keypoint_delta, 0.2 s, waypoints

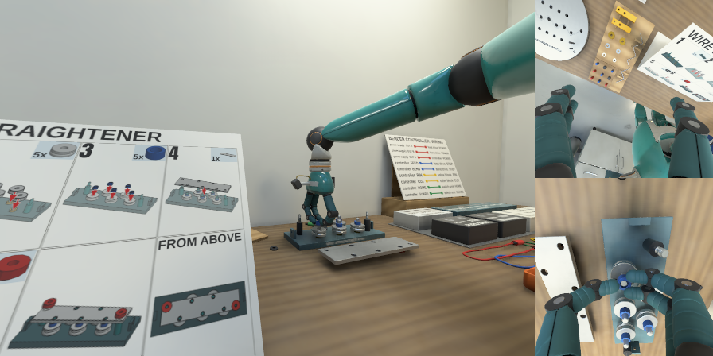R 146 149 493, 1 100 1, -33 -1 94, 6, tips 0 -14 129, 12 11 131, -12 7 130. L -464 -176 8, 0 100 0, 75 0 66, 126, tips 0 75 145, 12 -74 147, -12 -74 147. Base. Head -41 2. Camera 201, 0 4 100, 100 0 0

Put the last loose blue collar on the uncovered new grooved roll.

R500506500498499506502499494t500504498i500495497m500499499 B500500500 E501500
